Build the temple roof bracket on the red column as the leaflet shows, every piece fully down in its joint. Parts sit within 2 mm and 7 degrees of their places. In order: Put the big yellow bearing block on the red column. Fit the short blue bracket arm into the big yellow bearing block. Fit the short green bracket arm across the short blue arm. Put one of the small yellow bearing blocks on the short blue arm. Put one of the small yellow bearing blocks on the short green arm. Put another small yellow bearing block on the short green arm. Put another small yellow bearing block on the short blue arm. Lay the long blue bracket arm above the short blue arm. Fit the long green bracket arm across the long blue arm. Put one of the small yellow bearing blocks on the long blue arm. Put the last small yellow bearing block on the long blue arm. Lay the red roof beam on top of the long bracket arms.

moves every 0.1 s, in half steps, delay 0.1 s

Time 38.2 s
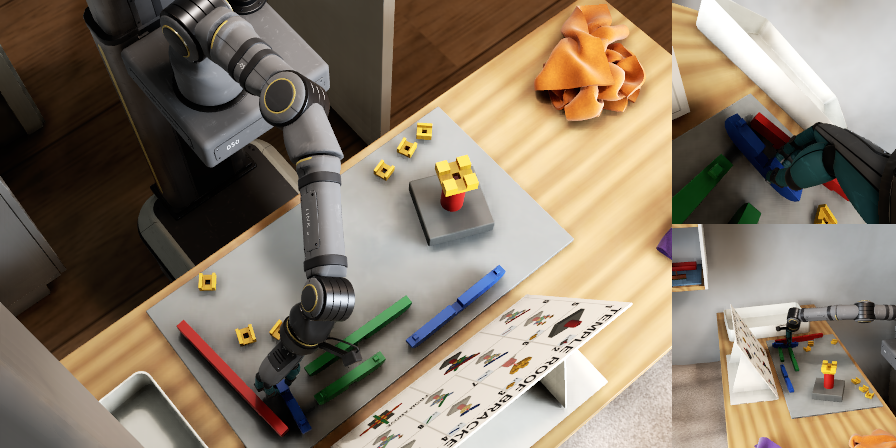C563 R469849357500600500417500445010t514529606i518553607m504552608e476790450

hold
hold
R500488500
R502472502500498500500
R512448517500492500500
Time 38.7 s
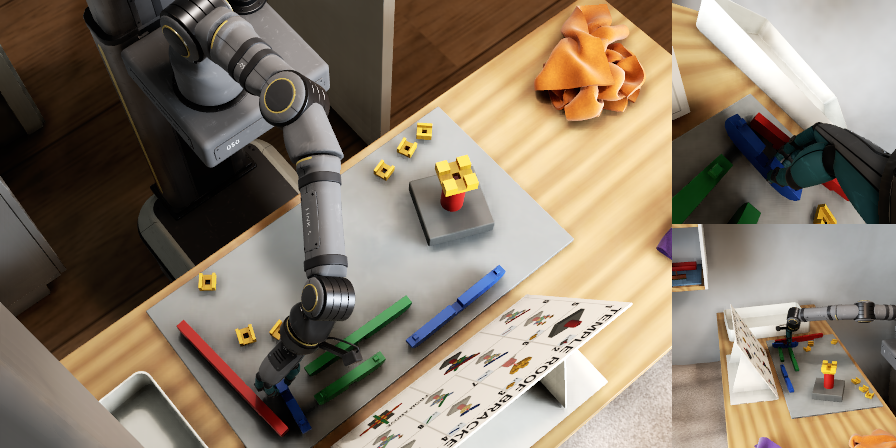C563 R469848357500600500417500445010t514530606i518553607m504552608e476789451

R526432535500484500500
R550424562500474500500
R569424582500464500500e547418603
R580430597502458500500e540418616
R585434604502454500500
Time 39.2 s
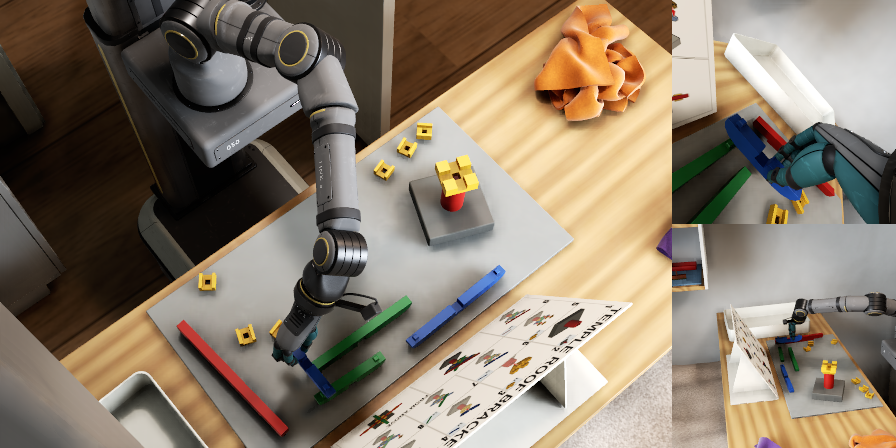C563 R480833370501600499430500429010t513530606i518554607m504553608e485773468

R587442604502452502500
R589446604500450502500
R589448604500450500500
R591450604500450500500
R591454604502450500500
